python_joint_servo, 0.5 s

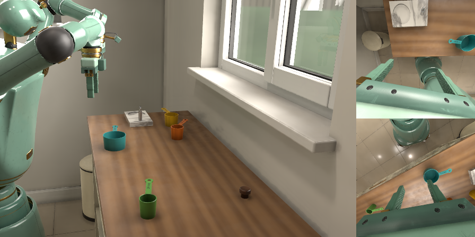R joints 135 20 -90 109 -96 110 -126, 411 -32 235, 0 0 -100, 2 100 0, 59. L joints 20 135 14 129 164 -91 63, 367 303 246, 0 0 -100, 0 -100 0, 110. Torso joints 189. Base. Camera 672 -1276 541, 2 95 -30, 100 -2 3
right.servo_j([2.363, 0.343, -1.571, 1.896, -1.673, 1.923, -2.193])
right.gripper.move(0.059)
left.servo_j([0.357, 2.359, 0.251, 2.247, 2.860, -1.580, 1.108])
left.gripper.move(0.110)
torso.move(0.189)
base.move(0.000, 0.000, 0.000)

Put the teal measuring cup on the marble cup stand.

right.servo_j([2.315, 0.247, -1.589, 1.810, -1.708, 1.894, -1.923])
right.gripper.move(0.040)
left.servo_j([0.360, 2.358, 0.249, 2.248, 2.860, -1.581, 1.108])
